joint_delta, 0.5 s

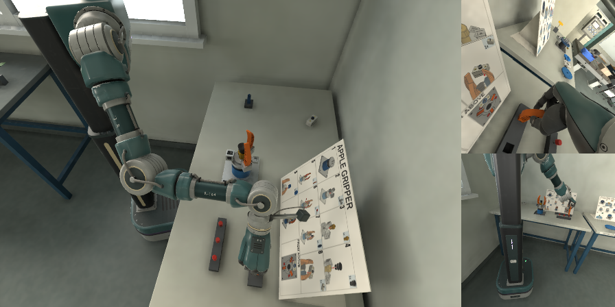R joints 9 45 16 72 3 -93 84, 379 -661 905, 0 0 -100, -37 -93 0, 4, tips 15 31 124, 16 57 125, 7 44 70, -10 40 61, -21 40 56. Torso joints 814. Base. Camera 269 -827 1653, 12 60 -79, 98 -21 -1

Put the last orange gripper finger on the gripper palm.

R496507508516505484493496t500510497i501491497m500500494r500501496l500501496 B500500500
